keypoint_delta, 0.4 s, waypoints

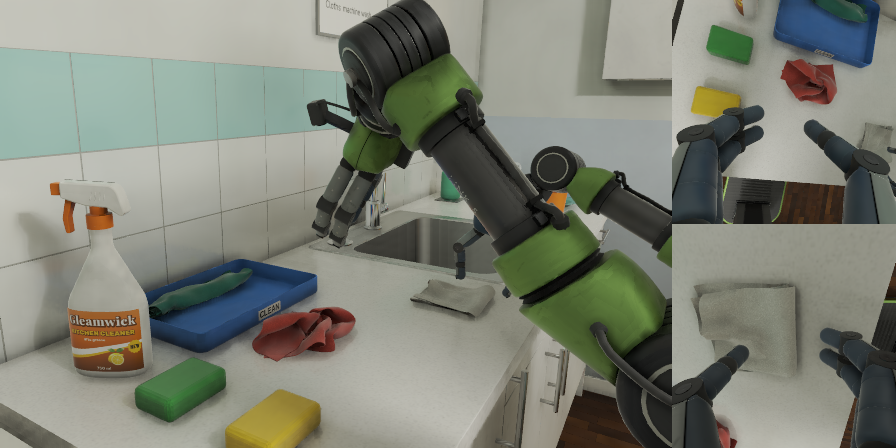R 276 329 931, -14 99 8, 87 16 -47, 71, tips 0 -45 146, 12 44 147, -12 44 147. L 9 149 626, -32 88 35, 42 -20 88, 40, tips 0 29 146, 12 -28 146, -12 -28 147. Base. Camera 381, 0 24 97, 100 -1 0

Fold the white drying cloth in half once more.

R498514502514525490577483462t500483500i500516500m500516500 L500500500502499504499501496t500500500i500500500m500500500 B500500500
